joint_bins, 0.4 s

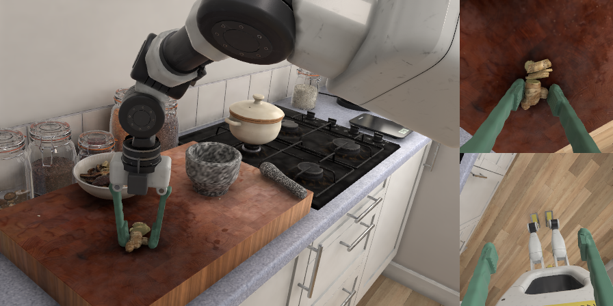R joints 170 1 -90 95 -84 56 -172, 355 19 461, 0 0 -100, 0 -100 0, 124. L joints 4 110 -16 82 -55 23 85, 363 780 74, 0 0 -100, -8 -100 0, 37. Torso joints 494. Camera -335 744 571, 90 -15 -41, -12 -99 11

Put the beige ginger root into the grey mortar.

128 129 128 129 128 128 128 255 154 143 123 136 113 139 131 66 128
